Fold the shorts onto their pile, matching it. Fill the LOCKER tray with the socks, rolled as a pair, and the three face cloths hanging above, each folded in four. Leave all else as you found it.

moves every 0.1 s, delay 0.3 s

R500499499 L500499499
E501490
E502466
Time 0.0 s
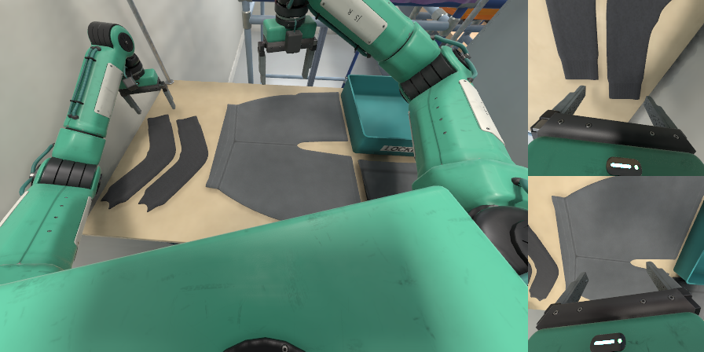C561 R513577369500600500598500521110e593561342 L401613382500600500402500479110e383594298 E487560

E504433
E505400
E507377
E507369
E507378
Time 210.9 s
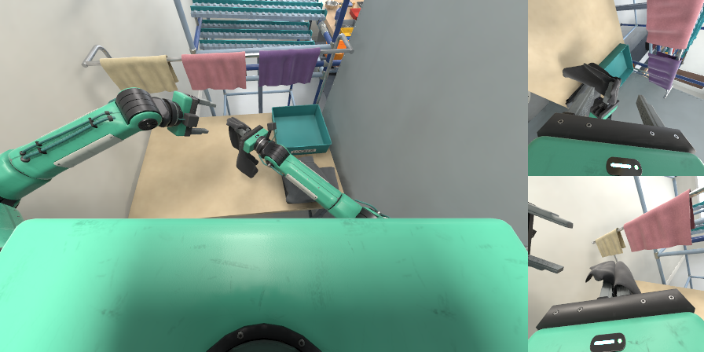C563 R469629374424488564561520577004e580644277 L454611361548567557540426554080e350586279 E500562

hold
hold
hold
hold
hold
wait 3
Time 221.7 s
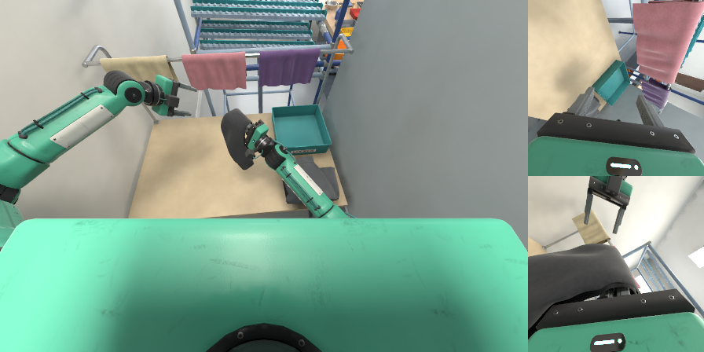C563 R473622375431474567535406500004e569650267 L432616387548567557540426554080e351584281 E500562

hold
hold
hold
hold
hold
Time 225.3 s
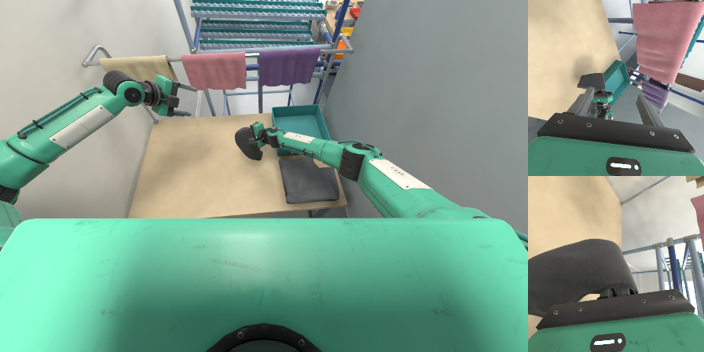C563 R474680408429544556480412543004e569613316 L432616387548567557540426554080e351584280 E500562

hold
R500498498500500499500
R501498498
hold
hold
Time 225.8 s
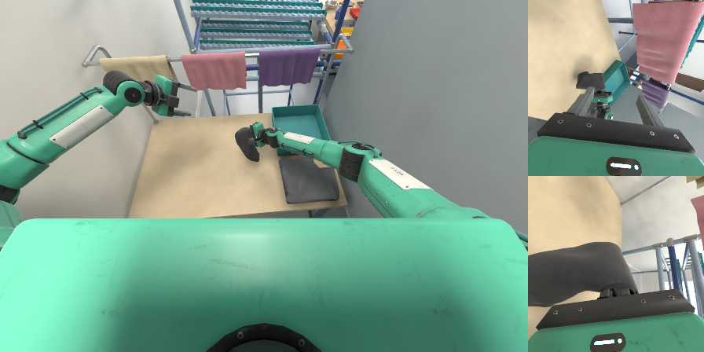C563 R474680407429544556479412543004e569613316 L432616387548567557540426554080e351584280 E500562

hold
hold
hold
hold
hold
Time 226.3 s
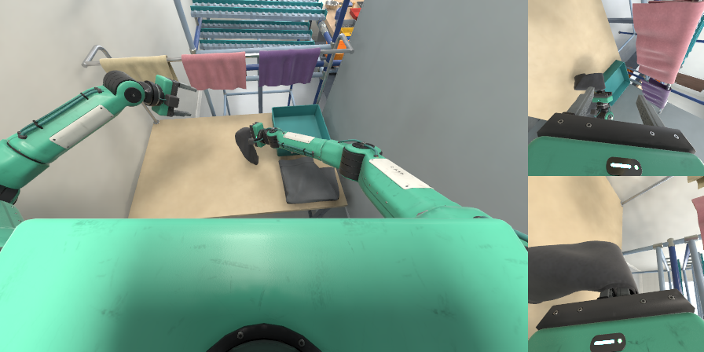C563 R474680407430544556479412543004e570612316 L432616387548567557540426554080e351584280 E500562

hold
hold
hold
hold
hold
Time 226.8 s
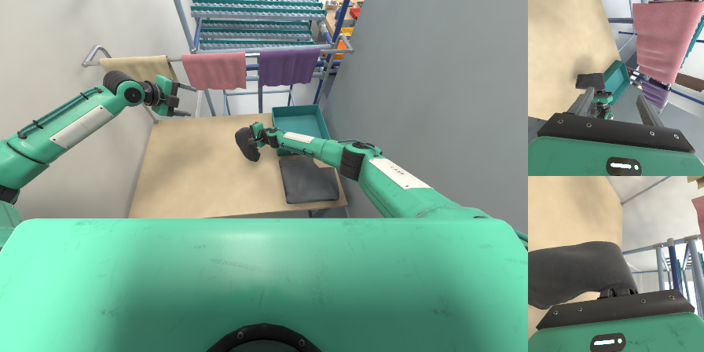C563 R474680407430544556479412543004e570612316 L432616387548567557540426554080e351584280 E500562

hold
hold
hold
hold
hold
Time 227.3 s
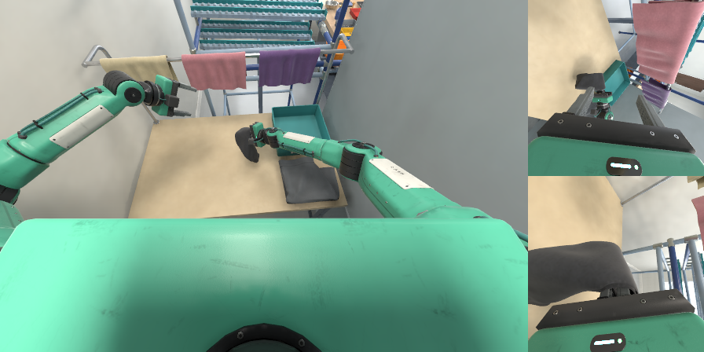C563 R474680407430544556479412543004e570612316 L432616387548567557540426554080e351584280 E500562

hold
hold
hold
hold
hold
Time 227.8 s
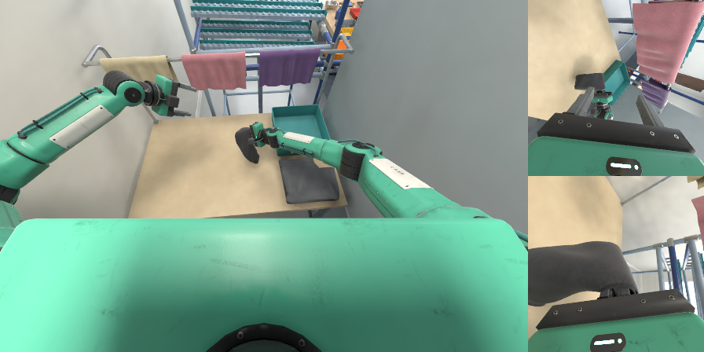C563 R474680407430544556479412543004e570612316 L432616387548567557540426554080e351584280 E500562

hold
hold
hold
hold
hold
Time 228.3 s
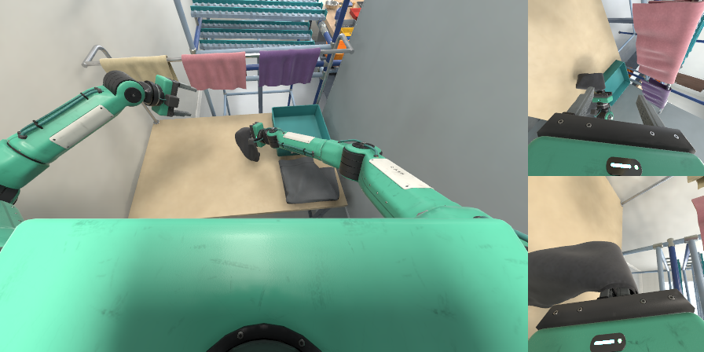C563 R474680407430544556479412543004e570612316 L432616387548567557540426554080e351584280 E500562

hold
hold
hold
hold
hold
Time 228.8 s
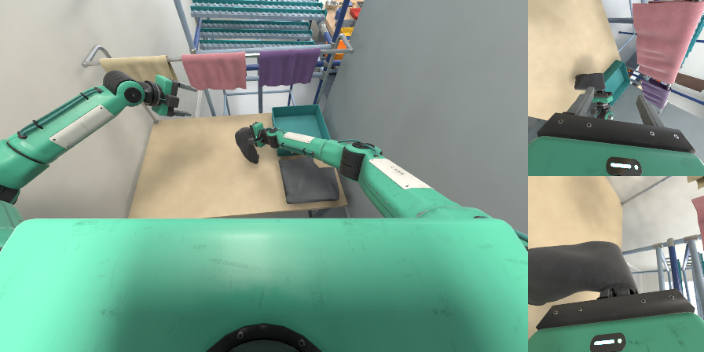C563 R474680407430544556479412543004e570612316 L432616387548567557540426554080e351584280 E500562

hold
hold
R500498498494503505500
R499497497489505510500
R499496497487507512500
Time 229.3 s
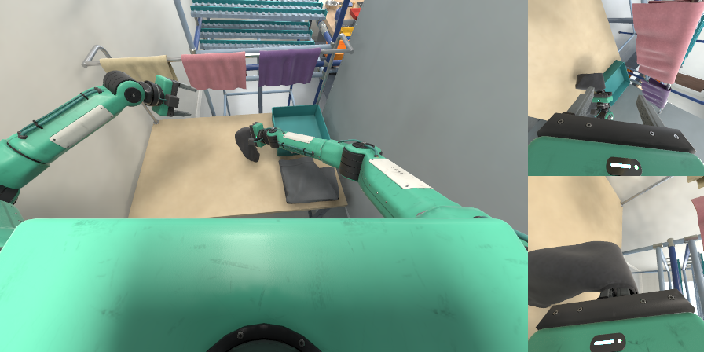C563 R474680407430544556479412543004e570612316 L432616387548567557540426554080e351584280 E500562

R500497498487508511500
R501497499486508511500
R501497499486508511500
R501497500487508511500
R501497500487509511500
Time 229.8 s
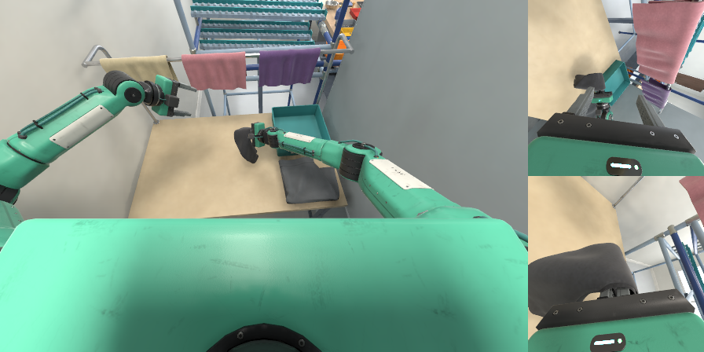C563 R473679407428543555500421561004e570613316 L432616387548567557540426554080e351584280 E500562

R501497499487509511500
R501497499487508511500
R501497500487508512500
R501497500487508512500
R501497499487508511500
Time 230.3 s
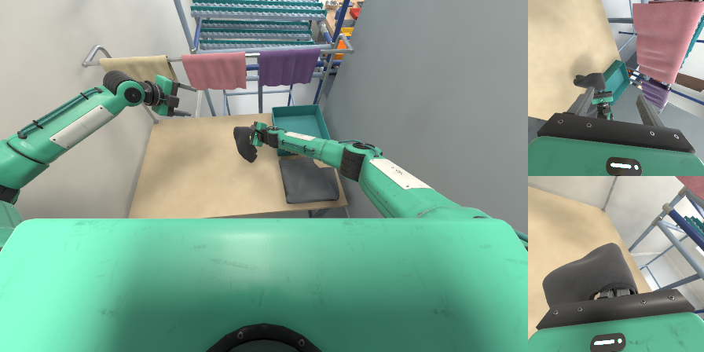C563 R473678407428541556526441577004e570612316 L432616387548567557540426554080e351584280 E500562

R502497499486508511500
R502497499486508511500
R501497500487508511500
R501497500487508512500
R501498500487508512500
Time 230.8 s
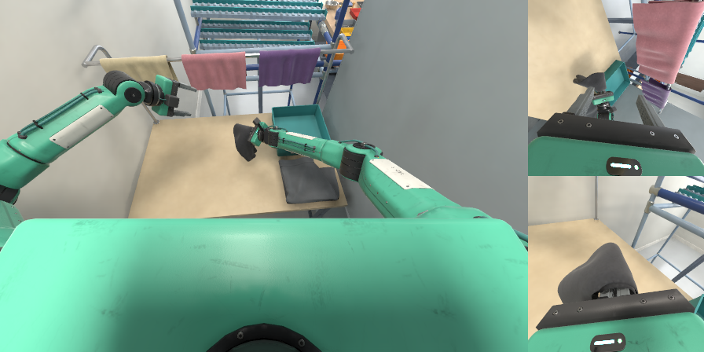C563 R473678408428540557548470582004e570612316 L432616387548567557540426554080e351584280 E500562

R502498499487508511500
R501497499487508511500
R501497500487508512500
R501498500487508512500
R502497499487508512500
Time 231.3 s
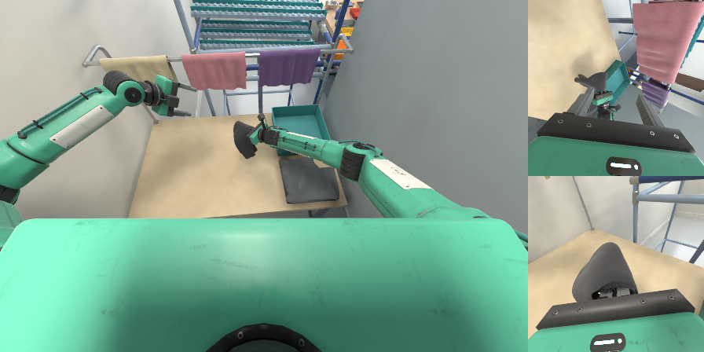C563 R473677409428539558563501577004e570613316 L432616387548567557540426554080e351584280 E500562

R502497499487508511500
R502498500487508511500
R502498500487507512500
R501497500487507512500
R501497500487508512500
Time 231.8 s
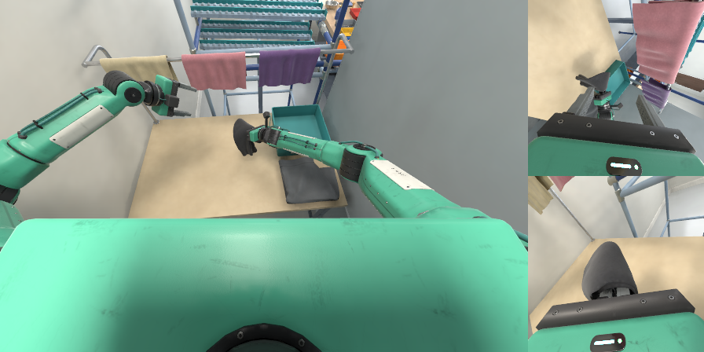C563 R473676409429538559570534563004e570613316 L432616387548567557540426554080e351584280 E500562

R502497499487508512500
R502498499487508512500
R502498500487508512500
R501498500487507512500
R501497500487507512500
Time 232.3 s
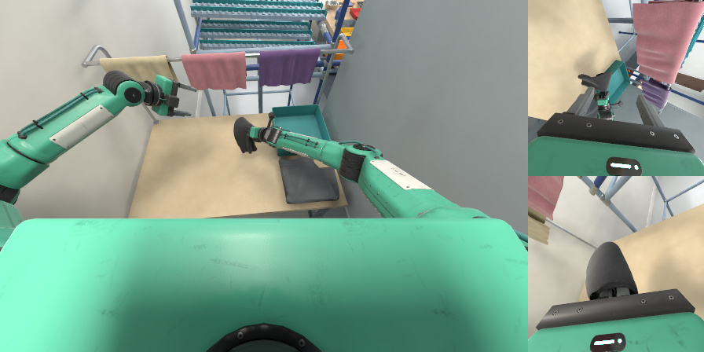C563 R474675410429536561567562541004e570613316 L432616387548567557540426554080e351584280 E500562

R502497499488507511500
R502498498492505507500
hold
hold
hold
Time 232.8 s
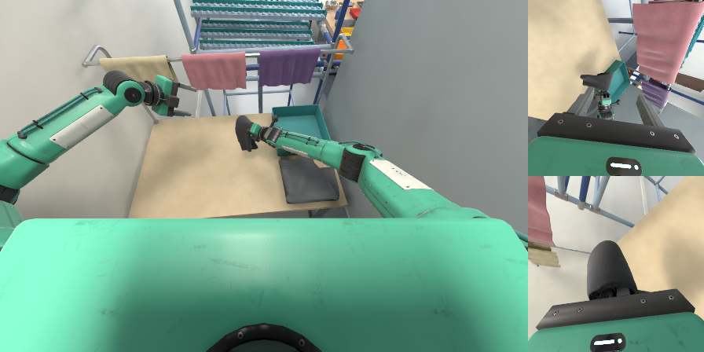C563 R474675411430535562555582516004e570613316 L432616387548567557540426554080e351584280 E500562

hold
hold
hold
hold
hold
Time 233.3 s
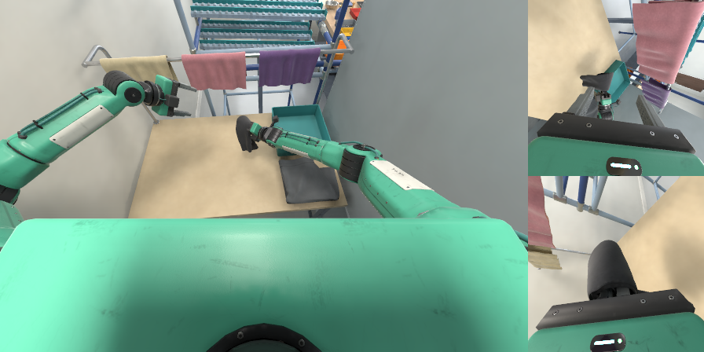C563 R474675411430535562555582515004e570614316 L432616387548567557540426554080e351584280 E500562

hold
hold
hold
hold
hold
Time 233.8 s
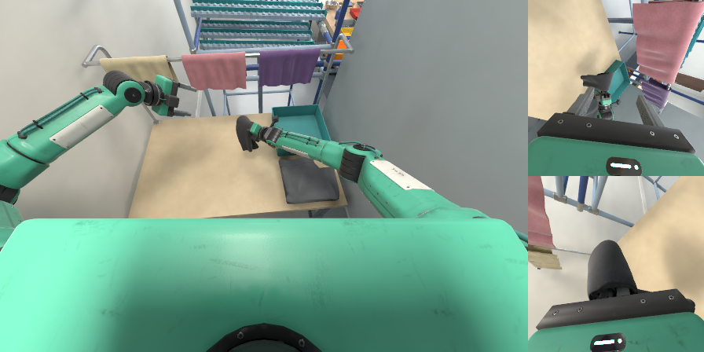C563 R474675411430535562555582515004e570614316 L432616387548567557540426554080e351584280 E500562

hold
hold
hold
hold
hold
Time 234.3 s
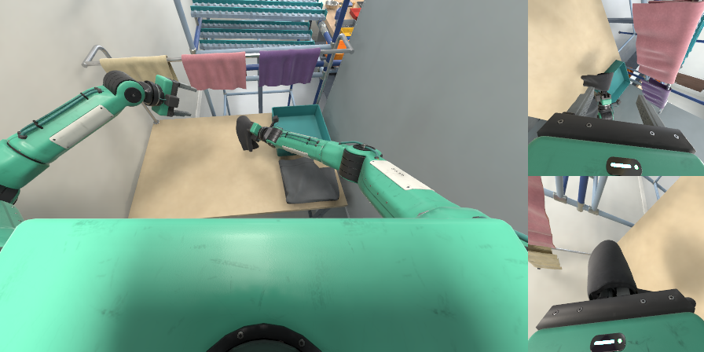C563 R474675411430535562555582515004e570614316 L432616387548567557540426554080e351584280 E500562

hold
hold
hold
hold
hold
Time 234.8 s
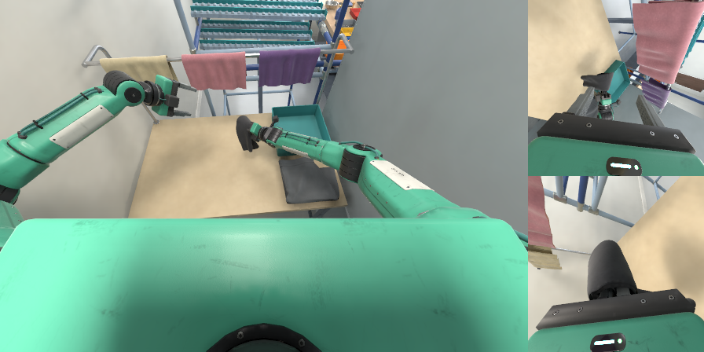C563 R474675411430535562555582515004e570614316 L432616387548567557540426554080e351584280 E500562

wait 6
R501498499495503505500
R501498500489506510500
R502498500487508512500
R502497500487508512500
R502498499487508513500
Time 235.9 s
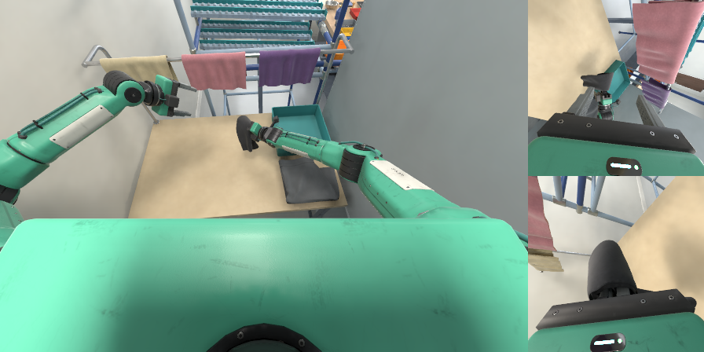C563 R474675411430535562553584512004e570614316 L432616387548567557540426554080e351584280 E500562

R502497500488508513500
R502497499488507513500
R502496500488507513500
R503497500487508512500
R502498499487508512500
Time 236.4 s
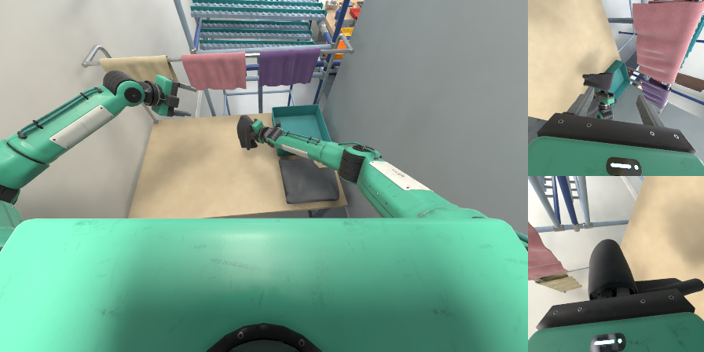C563 R475675412431534564529594481004e569614315 L432616387548567557540426554080e351584280 E500562

R502497499488507513500
R502497500488507513500
R502497500488508513500
R502497499488508513500
R502497499488507513500
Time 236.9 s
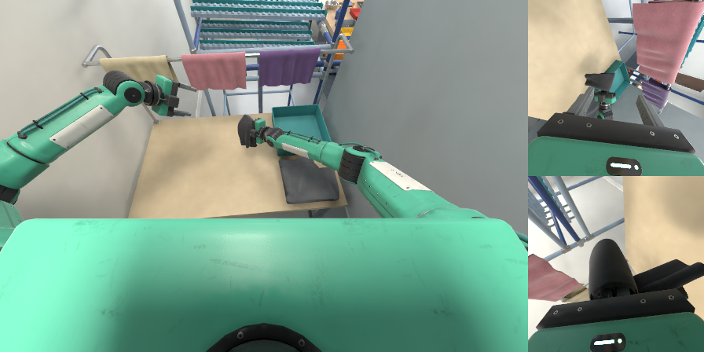C563 R475674413432533566502590457004e570614315 L432616387548567557540426554080e351584280 E500562

R503497500488507513500
R503497500488507513500
R502497499488508513500
R502496500488508513500
R502497499488507513500
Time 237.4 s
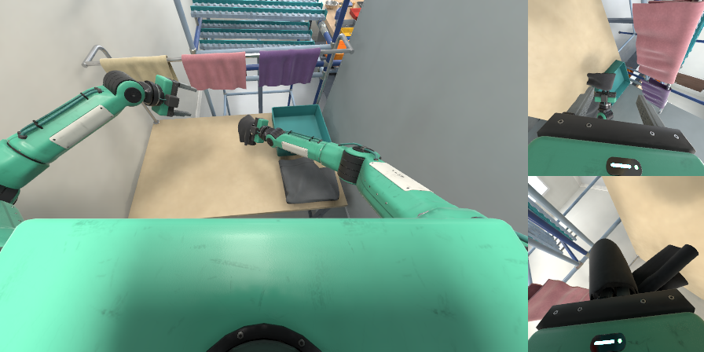C563 R476673415433532568475576440004e569615315 L432616387548567557540426554080e351584280 E500562

R503495500489507513500
R503496500489508513500
R503497499489508514500
R502496499489508514500
R503495500489507514500
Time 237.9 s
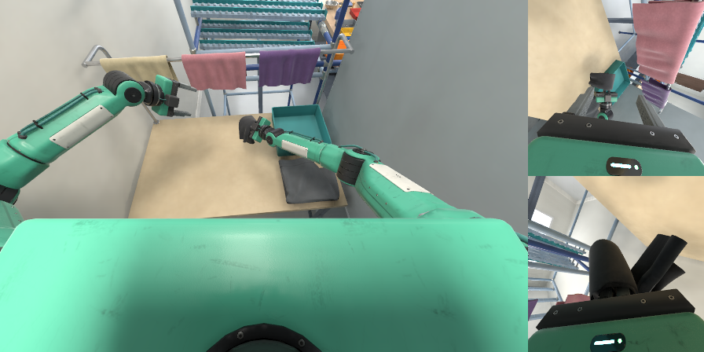C563 R477672416435531570450552431004e569616314 L432616387548567557540426554080e351584280 E500562

R503495500489507515500
R505495502490508514500
R504497500489508514500
R504496500489508514500
R504495501490508514500
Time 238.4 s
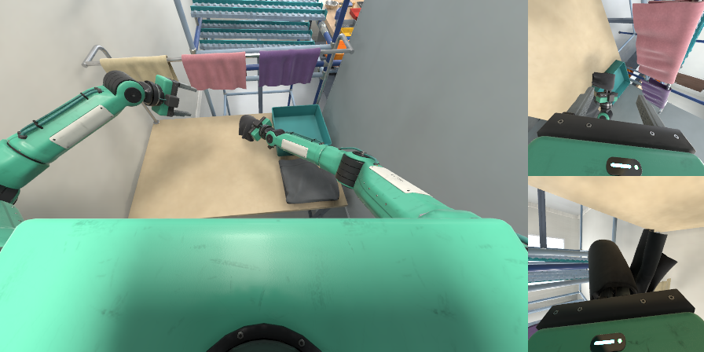C563 R478671417437528572432524431004e569618313 L432616387548567557540426554080e351584280 E500562

R504495500490508515500
R505495501490508515500
R505497500490507514500
R505496500490507514500e494507494
R505496501490508515500e492509492
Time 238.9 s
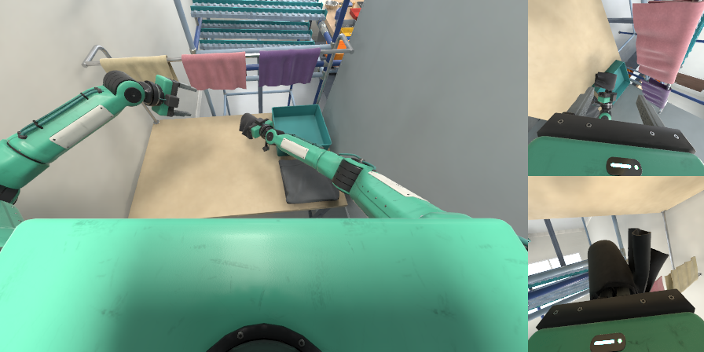C563 R480671419441527576420491441004e567622309 L432616387548567557540426554080e351584280 E500562

R504497500489508515500e494505496
R503498499489507514500e498500500
R503498499489506514500
R503499498489506514500
R502500497488505515500
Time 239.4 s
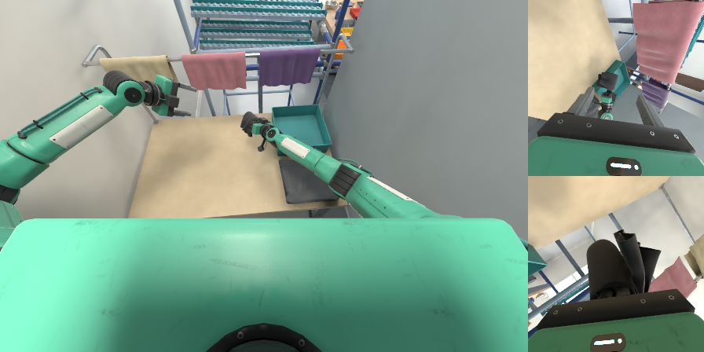C563 R482670421444526579420459457004e565625306 L432616387548567557540426554080e351584280 E500562

R502500498488505514500
R501500497489505514500
R501500498489506514500
R501502497488506514500
R502500498488505514500
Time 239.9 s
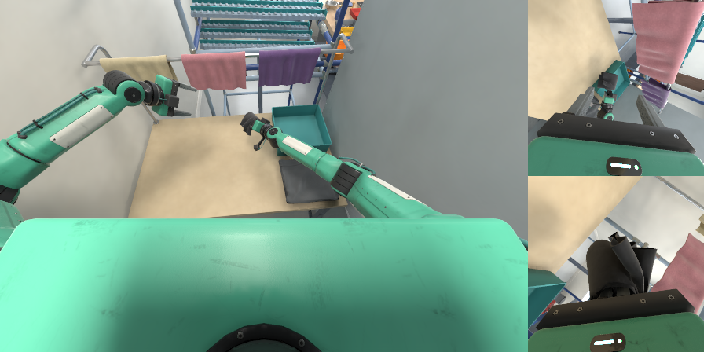C563 R483671421445528579433429479004e566624307 L432616387548567557540426554080e351584280 E500562

R502501498488505514500
R501501497488505514500
R501500497489505513500
R501499498493504508500
hold
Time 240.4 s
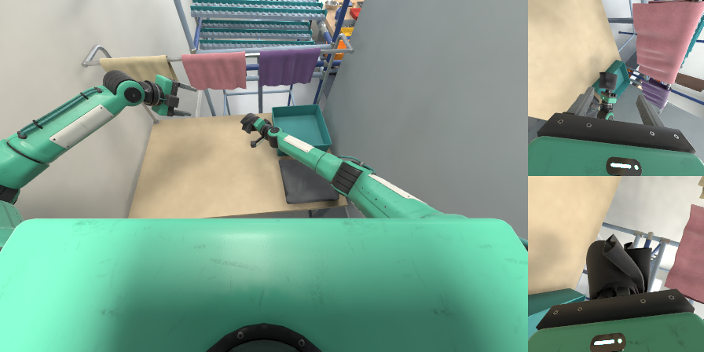C563 R483673420445531578453412503004e567624308 L432616387548567557540426554080e351584280 E500562

R501498499500500501500
hold
hold
hold
hold
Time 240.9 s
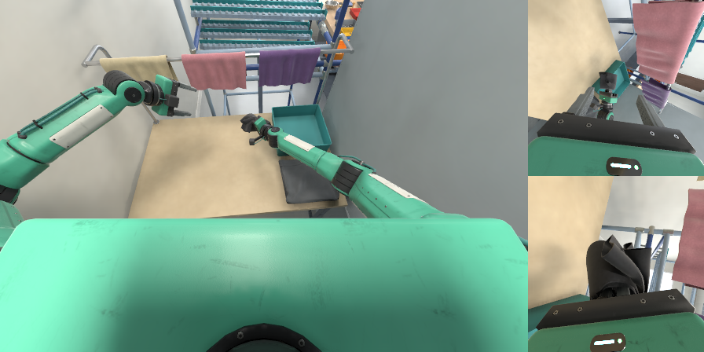C563 R482673420445532577463408512004e567623308 L432616387548567557540426554080e351584280 E500562

hold
R502498499
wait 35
R500497496504498496500 L504501499499500501524
R499496494508496491500 L506503499499501502500
R500496493510495489500 L508504500499501502500
R500496494510494489500 L507503500498501502500
R499496493510494489500 L507503499498501502500
R498496493510495489500 L507504499498501502500
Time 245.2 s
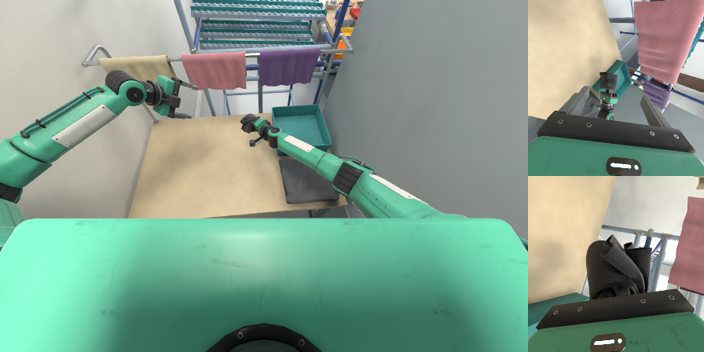C563 R482672419445531578456410505004e568624307 L433617387547568556541427554104e352585281 E500562

R498496493510495489500 L507504499498501502500
R499496494510495490500 L507503499498501502500
R500496494510495489500 L507504499498501502500
R499496493510495489500e499503497 L507504499498501503500
R499495494510495489500e499503497 L507503499
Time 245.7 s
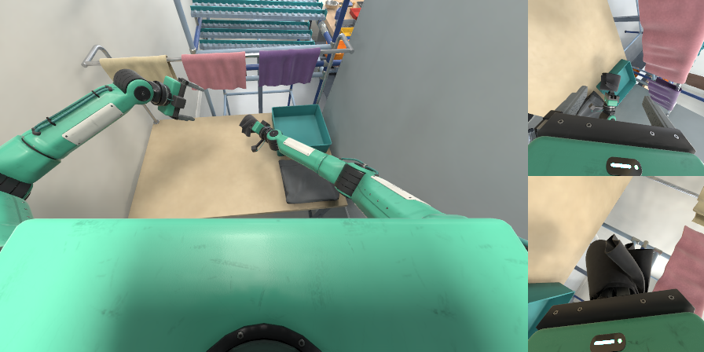C563 R481671416444529578439422484004e570624306 L436619388545572553545430556104e354586285 E500562

R499495493510495489500e499503497 L507503499499501502500
R499495493511495489500e500501498 L507504499498501502500
R498496493511495489500e499501499 L507503499498501502500
R498496494510495490500e500501500 L507504499498501502500
R499495494510495490500e501500501 L507503499498501502500
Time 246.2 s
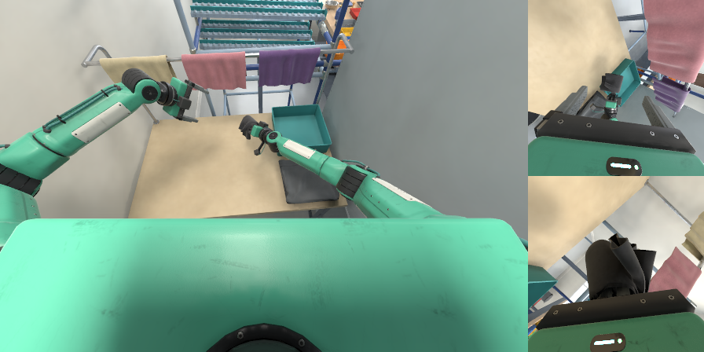C563 R480670413442526577427441465004e571626305 L439622388544575550548434557104e356587288 E500562

R499495493510496489500e501499501 L507503499498500502500
R499495493511496489500e501498501 L506503499498500502500
R499495493511496489500e501498502 L507504499498501502500
R499495494511496489500 L507504499498501502500
R499495493510496489500 L507503499498501502500
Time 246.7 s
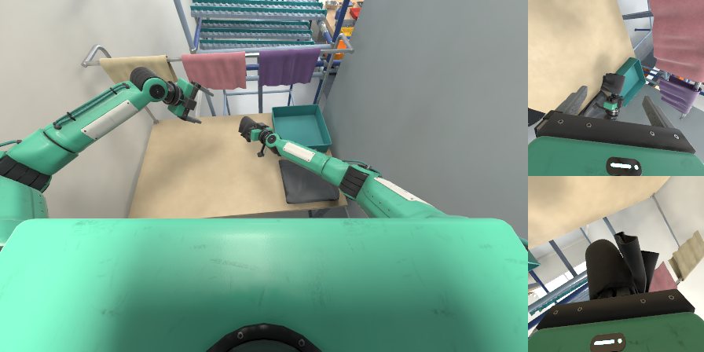C563 R479669411440524577421463451004e573625305 L442624388542578546551438559104e359588292 E500562

R499496493510496490500 L507503499499501502500
R499496493511496490500 L507504499499501502500
R498496493511496489500 L507504499498501502500
R498495493511496489500 L506503499498501502500
R499495493511496489500e502493506 L506503499498501502500
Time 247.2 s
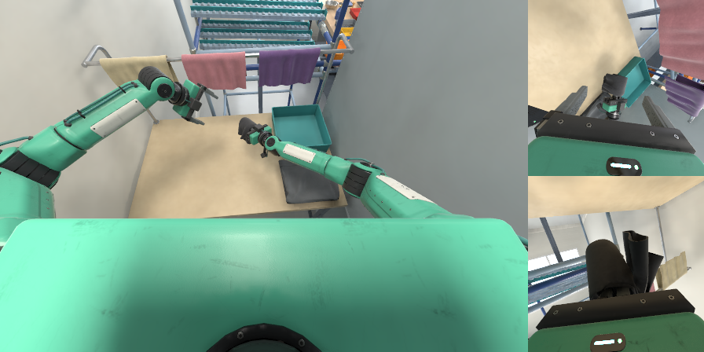C563 R478668408439521577421493439004e575624306 L445627388539581542555442560104e362588295 E500562

R499495493511497489500e502493506 L507503499498501502500
R499495494511497489500e501494505 L507503499498501502500
R499497493510496490500 L507504500498501502500
R499495493510496490500 L507503500499501502500
R498495493511497489500 L507503499499501502500
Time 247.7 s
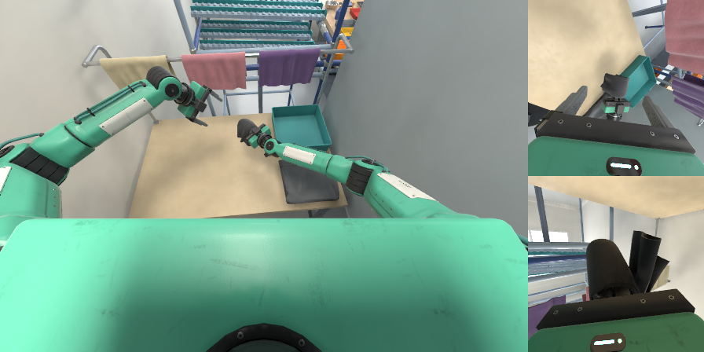C563 R476666405438518577427522436004e577621308 L448630388537584539558446562104e365589298 E500562

R498495494511497489500 L507504498498501502500
R499497494511497490500 L507504498498501502500
R499497493511497490500 L507503499498501502500
R499496493511497489500e500495505 L506503499498500503500
R499496493511497489500e500494506 L506503499498500502500
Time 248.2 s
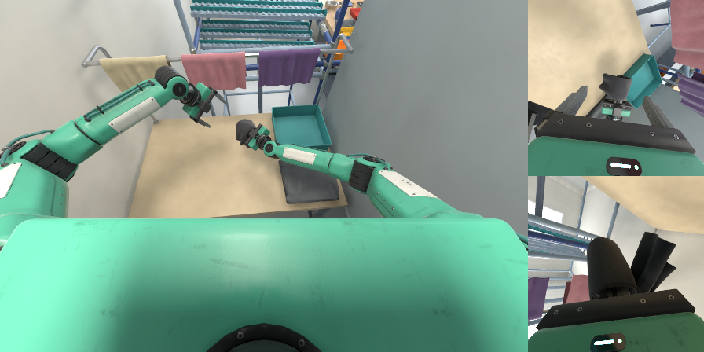C563 R475665403437516576438548438004e578620309 L451632389535587535561451562104e368590301 E500562

R499496494511497490500e499495504 L507503499499501502500
R499496494511497490500e499496503 L507503499499501502500
R499496493511497489500e499496503 L507503499498501502500
R499496493511498489500e499497503 L507504499498501502500
R499496494512498490500e499497503 L507504499498501502500
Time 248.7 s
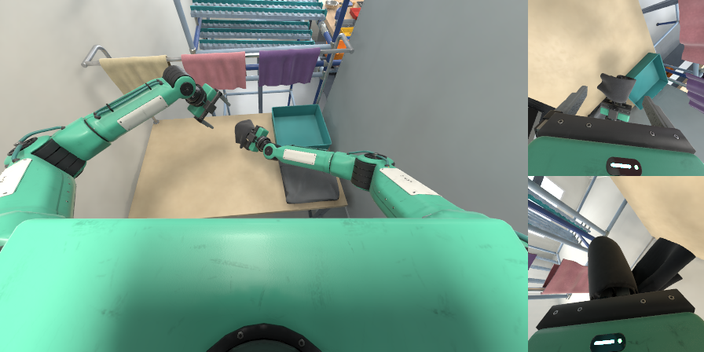C563 R474664400436513575452569446004e579617311 L454635389532589532563455563104e372590305 E500562

R498496494512497490500 L506504499498501502500
R498496494511498490500 L506503500498501502500
R499496493511498490500 L507503500498501502500
R499496493512498490500 L507503499499501502500
R499496494512498489500 L506503499499501502500
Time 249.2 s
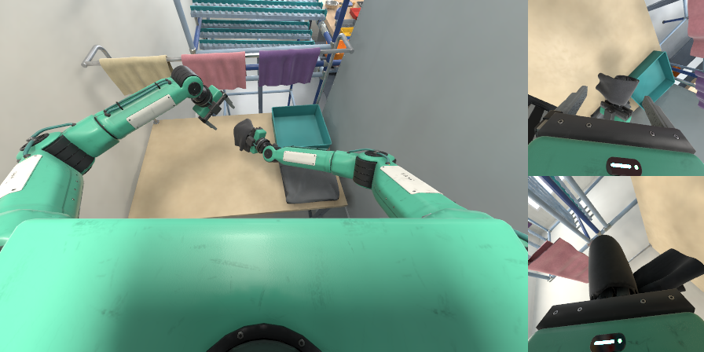C563 R473663397434510575471588463004e580616312 L457637389529592527566460563104e375591308 E500562

R498496494511498489500 L506503499498501502500
R498496494510498490500e498494505 L506502499498501502500
R499498495507499494500 L504501499
R500498498
hold
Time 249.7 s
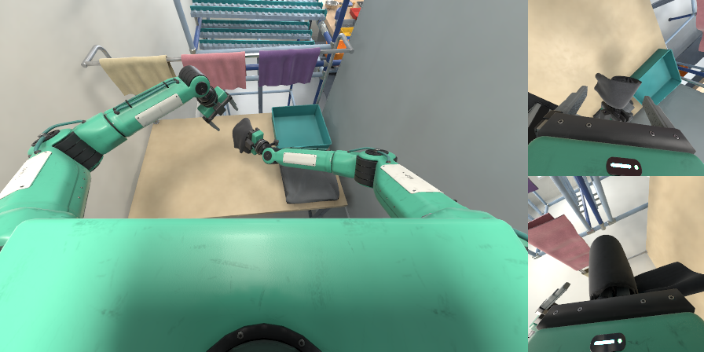C563 R471661394433508574491598482004e581615312 L460640389526594524569465563104e379591311 E500562

hold
hold
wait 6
L510508498500500500506
L519518497
L523522496
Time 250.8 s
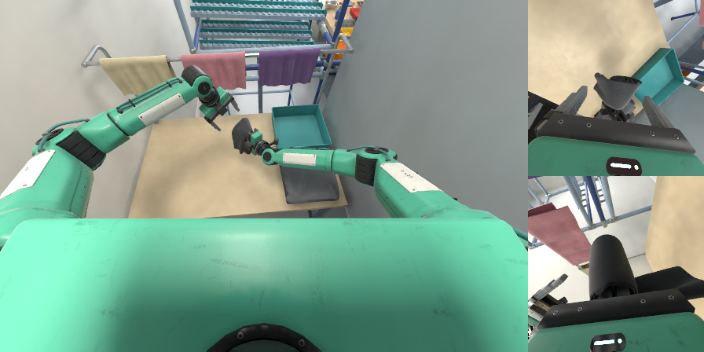C563 R471661394433507574497599488004e581614313 L461640389526594523569466563104e380591311 E500562

L522521497
L516520499
L509518501
L505517503
L505518503e511505504
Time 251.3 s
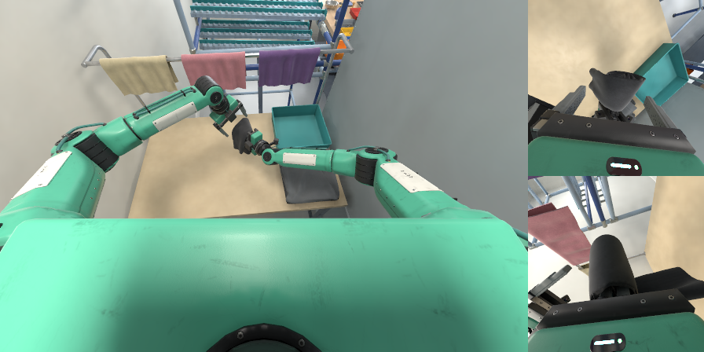C563 R471661394433507574497599488004e580614313 L470649388526594522570466563110e386596313 E500562

L505518503
L505517503
L506518503
L506516503
L503510501
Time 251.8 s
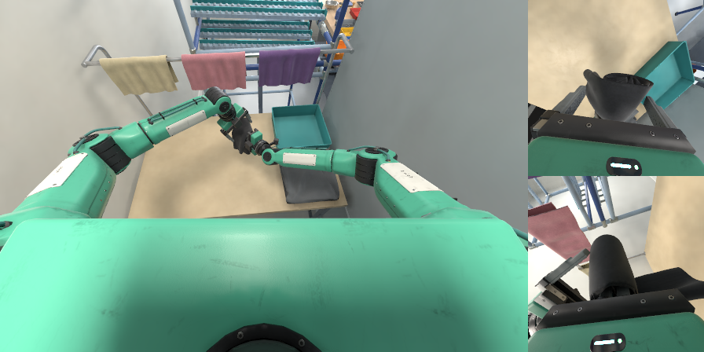C563 R471661394433507574497599488004e581614313 L473660390526594523569466563110e391599314 E500562

hold
L500499499
hold
hold
hold
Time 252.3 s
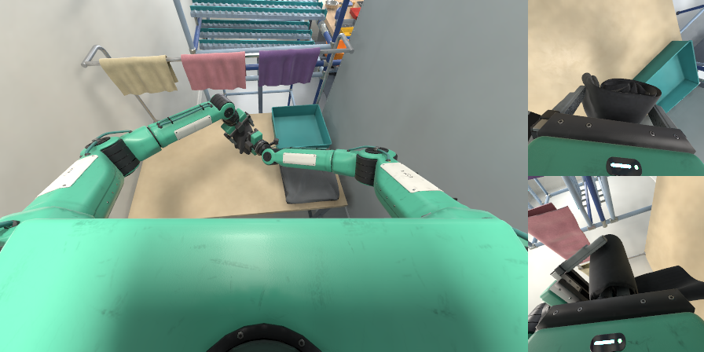C563 R471661394433507574497599488004e580614313 L475667392526594523569466563110e395602314 E500562

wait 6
L501499499500500500497
hold
L500499498500500500497
hold
L500499499500500501497
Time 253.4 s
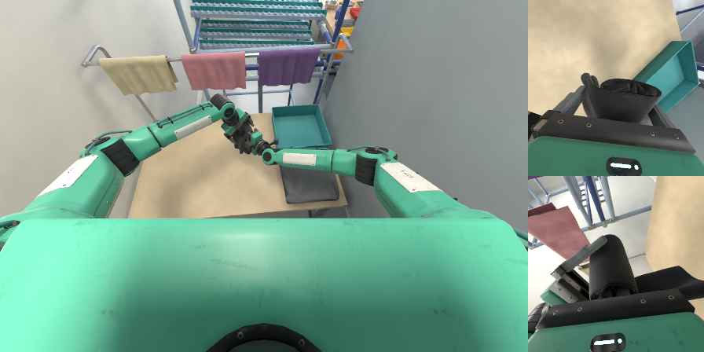C563 R471661394433507574497599488004e580614313 L475667392526594523569466563107e395602314 E500562

hold
L501498499500500500497
hold
L500499498501500500497
hold
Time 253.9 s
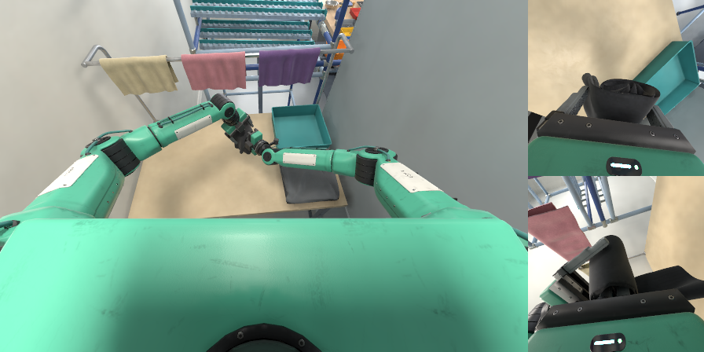C563 R471661394433507574497599488004e581614313 L475667392525594523570466563101e395602315 E500562

L501499498500500500497
hold
L501499499500500500497
hold
L500499499500500500497
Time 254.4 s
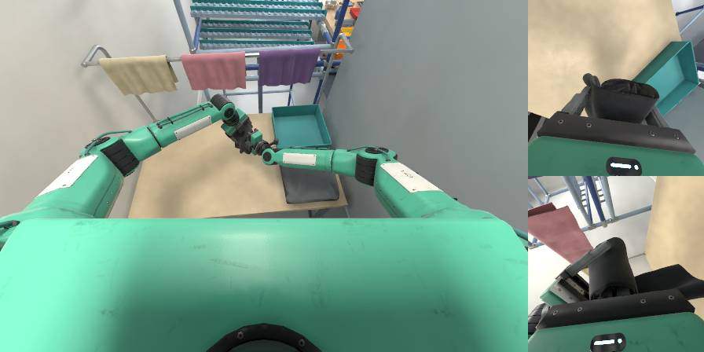C563 R471661394433507574497599488004e580614313 L475667392525594523570466563092e395602314 E500562

hold
L501499499500500500497
hold
L501498498500500500497
L500498498
